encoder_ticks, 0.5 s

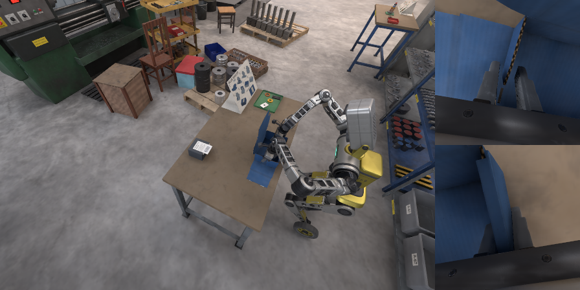R joints 121 20 -123 100 97 -59 74, 494 -66 18, 33 2 -94, 1 -100 -1, 13. L joints 116 39 -110 100 98 -77 59, 491 168 56, 22 0 -98, 2 -100 0, 22. Torso joints 230. Base. Camera 469 917 1081, 27 -54 -79, -88 -47 2
3423,2271,649,3184,3157,1376,2894,13,3366,2491,795,3182,3168,1170,2719,22,230,0,0,2048

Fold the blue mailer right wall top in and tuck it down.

3422,2292,643,3205,3125,1404,2917,0,3401,2564,817,3052,3292,990,2513,22,231,0,0,2048
